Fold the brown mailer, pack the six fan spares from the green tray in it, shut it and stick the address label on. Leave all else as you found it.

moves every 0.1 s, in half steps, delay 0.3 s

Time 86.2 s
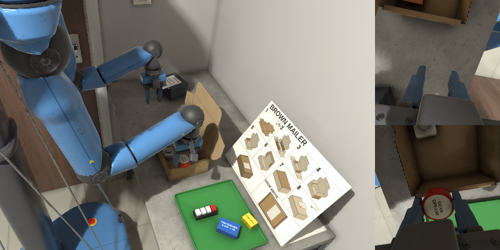C542 R512704441496599509593500538048e453656388 L482695509502600493407500462040e410658481

R458502609
R459510604
R470540576
R483570541
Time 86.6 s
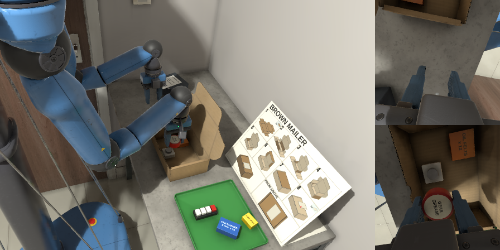C542 R503705465496599509593500538048e456653399 L482695509502600493407500462040e410658481

R493588515
R499588502
R501562498
R501532498
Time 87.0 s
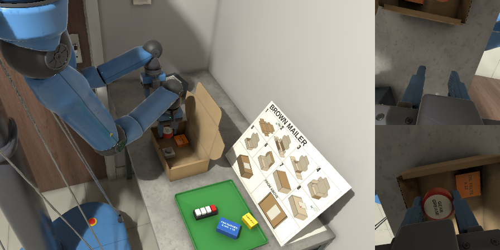C542 R498716480495599509593501538048e458651407 L481695509503600493407500462040e410658481

R498514499
R498504499
hold
hold
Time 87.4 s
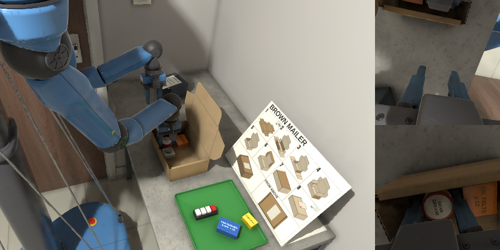C542 R498727479495599510593501538048e459650408 L482695509503600493407500462040e410658481

R500500500500500500515
R500500500500500500510
hold
hold
